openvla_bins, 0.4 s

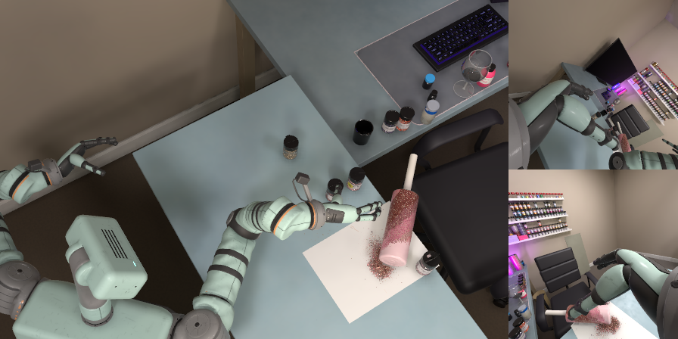R 234 62 1293, 51 -38 77, 84 40 -36, 81, tips 13 -10 103, 18 89 104, 3 89 105. L -348 -31 1359, 99 11 -4, -11 77 -63, 81, tips 13 10 103, 18 -89 104, 3 -89 105. Camera 1552, -1 -44 -90

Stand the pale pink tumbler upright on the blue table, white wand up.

167 138 188 56 111 137 255 128 128 128 128 128 128 128 128 128 128 128 128 128 128 128 255 128 128 128 128 128 128 128 128 128
